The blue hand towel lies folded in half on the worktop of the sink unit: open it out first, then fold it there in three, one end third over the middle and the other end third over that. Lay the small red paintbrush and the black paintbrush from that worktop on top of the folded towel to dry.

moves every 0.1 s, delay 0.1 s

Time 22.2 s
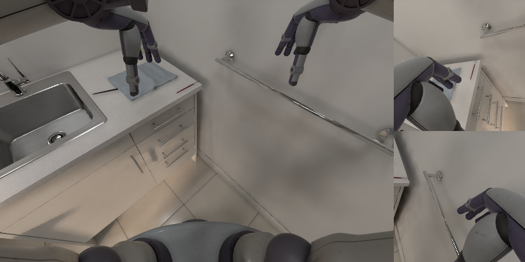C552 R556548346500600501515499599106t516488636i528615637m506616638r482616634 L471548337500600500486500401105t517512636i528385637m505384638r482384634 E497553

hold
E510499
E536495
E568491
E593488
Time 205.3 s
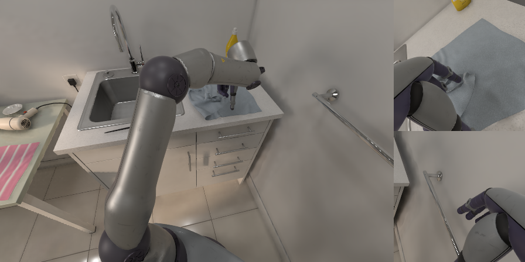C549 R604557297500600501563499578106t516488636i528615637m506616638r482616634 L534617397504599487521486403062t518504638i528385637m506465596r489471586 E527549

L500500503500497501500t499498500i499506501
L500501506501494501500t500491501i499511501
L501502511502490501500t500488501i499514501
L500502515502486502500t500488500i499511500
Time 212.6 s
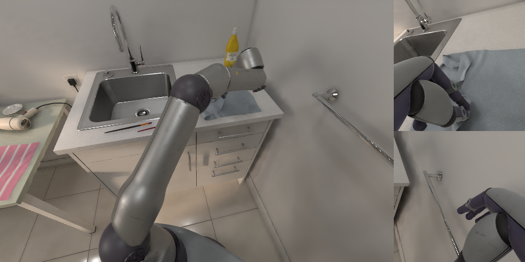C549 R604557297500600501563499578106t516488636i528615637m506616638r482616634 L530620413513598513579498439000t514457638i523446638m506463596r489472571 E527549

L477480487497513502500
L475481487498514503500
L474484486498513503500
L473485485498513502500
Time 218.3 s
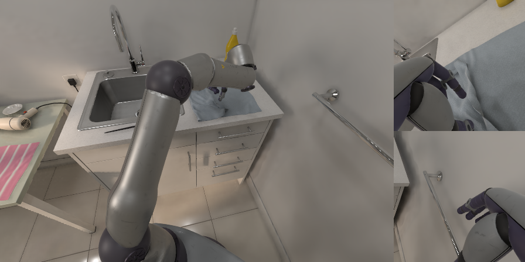C549 R604557297500600501563499578106t516488636i528615637m506616638r482616634 L524617407497600500546501411016t516475636i525422638m506464598r489469588 E527549

L469507531501492499500
L473509528501493500500
L481507521501495501500
L488505513500496501500
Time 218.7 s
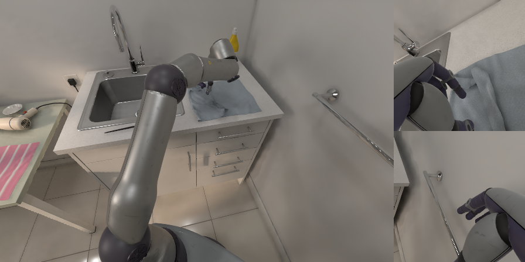C549 R604557297500600501563499578106t516488636i528615637m505616638r482616634 L508619423500600501559500419016t516475636i525422638m506464598r489469588 E527549

L494503506
hold
L500500500501500500500
hold
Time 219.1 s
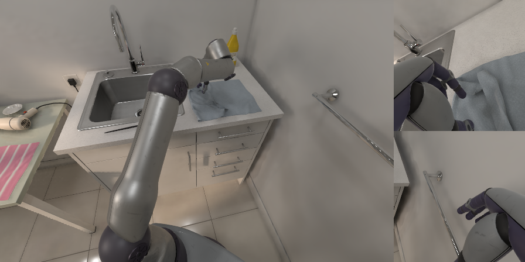C549 R604557297500600501563499578106t516488636i528615637m505616638r482616634 L504621426499600500561501421016t516475636i525422638m506464598r489469588 E527549

L500499500
L500500501t500503500i500498500
L499501503500503499500t500509500i501492500
L498502506501506498500t500514500i501487500
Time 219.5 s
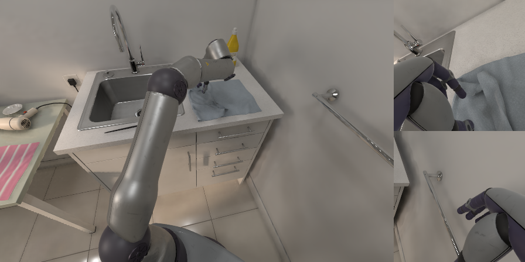C549 R604557297500600501563499578106t516488636i528615637m505616638r482616634 L504621426499600501561501421017t516476636i525422638m505464598r489469588 E527549

L496503511502510497500t500517500i501484500
L496506516502513497500t500518500i501483500
L495508516502512497500t500514500i501486500
L496509512502511497500
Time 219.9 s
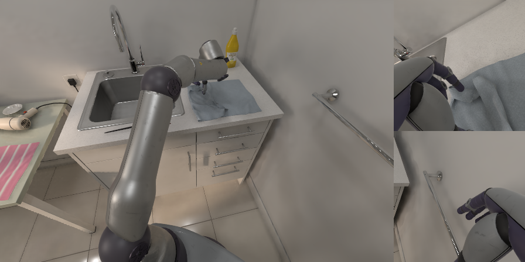C549 R604557297500600501563499578106t516488636i528615637m506616638r482616634 L503622431503600503550501413043t516494637i527404639m505464598r489469588 E527549

L497510508501507498500
L499510504500503499500
L500509501
L499506500
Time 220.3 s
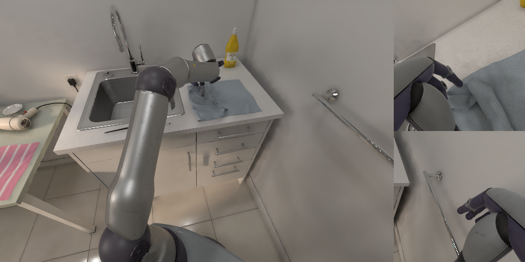C549 R604557297500600501563499578106t516488636i528615637m506616638r482616634 L502627435506600503540500408056t516502637i527396639m506464598r489469588 E527549

hold
hold
hold
L501501500501499500500
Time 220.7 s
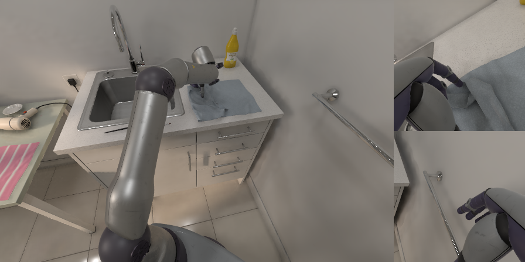C549 R604557297500600501563499578106t516488636i528615637m505616638r482616634 L502628435506600503540500408056t516502637i527396639m505464598r489469588 E527549

L502503499501497500500
L504504499500495500500
L506505499500494500500
L509504500500495500500
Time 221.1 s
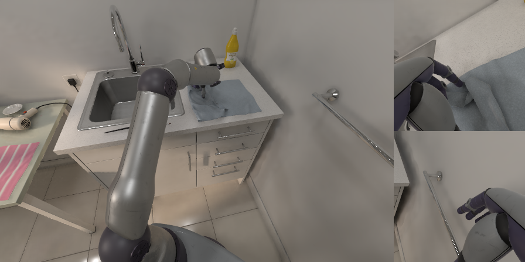C549 R604557297500600501563499578106t516488636i528615637m506616638r482616634 L503629435506600504545501411056t516502637i527396639m506464598r489469588 E527549

L511503502500497500500
L513501504
L515500505500501499500
L516499505501502499500
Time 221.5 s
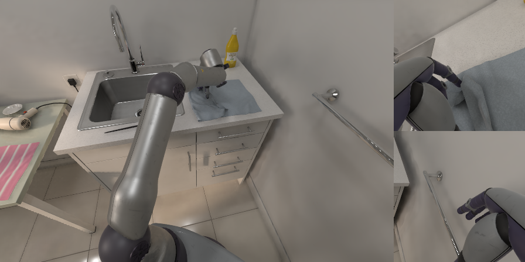C549 R604557297500600501563499578106t516488636i528615637m505616638r482616634 L507631435506600505548501412056t516502637i527396639m506464598r489469588 E527549

L514500505
L510499504500501500500
L506500502500501500500
L503500501
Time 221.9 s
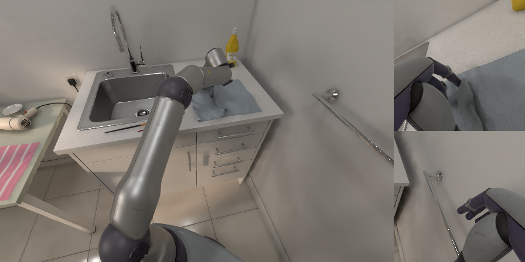C549 R604557297500600501563499578106t516488636i528615637m506616638r482616634 L513630437507600505546501411056t516502637i527396639m505464598r489469588 E527549

hold
hold
hold
L503499501500501499500
L506499501
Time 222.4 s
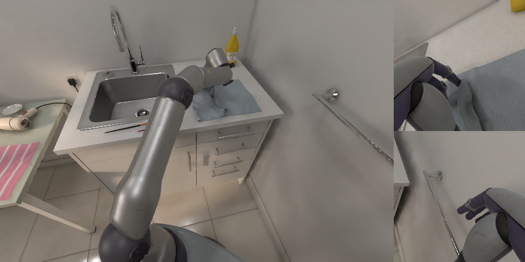C549 R604557297500600501563499578106t516488636i528615637m505616638r482616634 L514630438507600505546501411056t516502637i527396639m505464598r489469588 E527549

L510500501501502498500
L513499502501503497500
L516498503501503497500
L518497504501502497500
